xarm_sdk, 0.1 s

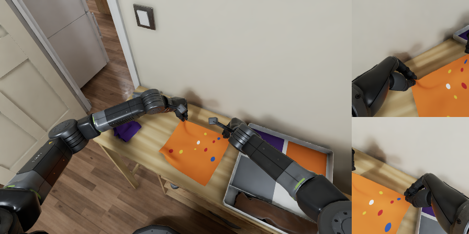R 611 -86 927, 0 24 -97, 100 -1 0, 0, tips 16 42 125, 25 51 126, 7 46 125, -10 43 56, -22 41 51. L 615 108 927, 0 -24 -97, -100 2 -1, 0, tips 15 -39 125, 25 -48 125, 7 -49 126, -10 -43 56, -22 -42 51. Base. Camera 182 -123 1613, 50 31 -81, 47 -88 -5
right.set_servo_cartesian([611.2, -85.9, 927.2, -179.9, -14.2, 89.3])
right.set_gripper_position(0)
right.move_thumb(16.0, 42.0, 124.6)
right.move_index(24.8, 51.0, 126.0)
right.move_middle(6.7, 45.8, 124.6)
right.move_ring(-9.9, 43.1, 55.9)
right.move_little(-22.1, 41.5, 51.1)
left.set_servo_cartesian([614.8, 108.0, 926.8, -179.6, -14.0, -91.1])
left.set_gripper_position(0)
left.move_thumb(14.7, -39.0, 125.2)
left.move_index(24.8, -48.0, 125.0)
left.move_middle(6.5, -48.6, 126.2)
left.move_ring(-10.0, -43.0, 56.0)
left.move_little(-21.9, -41.9, 50.9)
base.move(0.0, 0.0, 0.0)

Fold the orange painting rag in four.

right.set_servo_cartesian([605.6, -85.8, 927.9, -180.4, -14.2, 89.4])
right.move_thumb(16.3, 54.8, 119.5)
right.move_index(22.2, 43.7, 123.7)
right.move_middle(5.6, 40.4, 122.2)
right.move_ring(-10.0, 43.3, 55.7)
right.move_little(-21.4, 40.7, 51.9)
left.set_servo_cartesian([609.0, 109.1, 927.4, -179.2, -14.0, -91.2])
left.move_thumb(16.1, -54.5, 119.9)
left.move_index(21.9, -41.9, 122.8)
left.move_middle(5.6, -42.2, 122.8)
left.move_ring(-10.1, -43.2, 55.8)
left.move_little(-21.4, -41.5, 51.3)
